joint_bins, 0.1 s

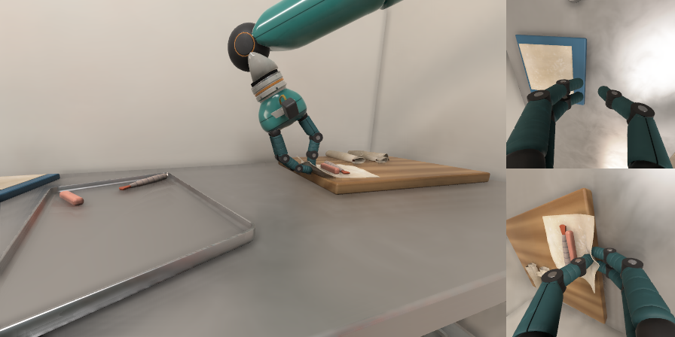R joints 131 57 -107 94 99 -97 -20, 520 -252 886, -10 -49 -87, 18 85 -50, 0, tips 0 -4 146, 12 8 147, -12 12 147. L joints 116 92 -79 113 97 -81 48, 507 308 935, 19 0 -98, -98 1 -19, 21, tips 0 20 145, 12 -19 146, -12 -18 147. Torso joints 381. Base. Head -18 12. Camera 184 -29 958, 93 -30 -21, -31 -95 0

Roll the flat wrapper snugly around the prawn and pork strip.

128 128 128 128 128 128 128 0 128 128 128 128 128 128 128 128 128 128 128 128 128 128 128 128 44 128 128 128 128 128 128 128 128 128 128 128 128 128 128 128
